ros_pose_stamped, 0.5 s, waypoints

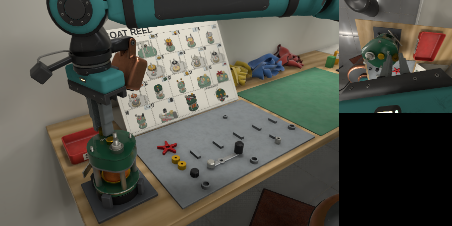R 834 293 137, 0 0 -100, 92 -39 0, 18. Camera 579 667 409, 26 -83 -49, -96 -29 -2
pose: {position: {x: 0.8341, y: 0.2929, z: 0.1372}, orientation: {x: 0.832, y: 0.554, z: -0.001, w: 0.001}}
gripper: {position: 0.0182}

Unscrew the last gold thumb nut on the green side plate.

pose: {position: {x: 0.8350, y: 0.2923, z: 0.1362}, orientation: {x: 0.341, y: 0.940, z: -0.001, w: 0.001}}
gripper: {position: 0.0000}
